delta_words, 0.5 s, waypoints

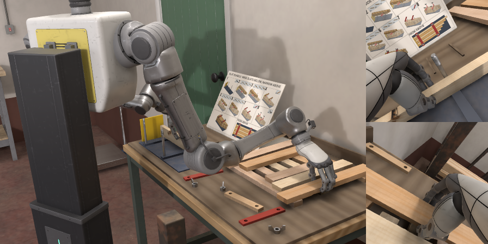R 411 670 1301, 9 99 5, 46 0 -89, 45, tips 13 19 134, 25 80 135, 6 80 135, -11 80 131. L -56 636 1771, 5 99 -10, -90 0 -43, 19, tips 15 -31 133, 25 -66 135, 6 -67 135, -11 -66 131. Base. Camera 716, -2 31 95, 100 8 0

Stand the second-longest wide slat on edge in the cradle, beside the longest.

R left 13 up 43 away 10 ccw 5 tipright 3 close 16t503536490i498480495m500489497r500495499 L left 2 up 39 near 1 open 36t497516500i500480500m500480500r500479500 B500500500
